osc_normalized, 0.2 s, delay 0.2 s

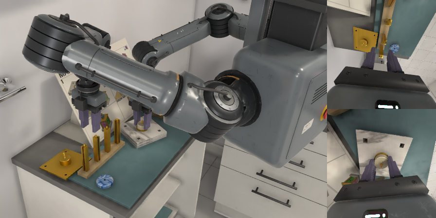R 499 12 60, 0 0 -100, -99 -17 0, 36. L 470 261 180, 0 0 -100, -96 -27 0, 35. Camera -307 769 824, 58 -62 -53, -71 -70 6

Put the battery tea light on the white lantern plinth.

[0.000, 0.000, 0.000, 0.000, 0.000, 0.000, -0.20, 0.000, 0.000, 0.000, 0.000, 0.000, 0.000, 0.27]
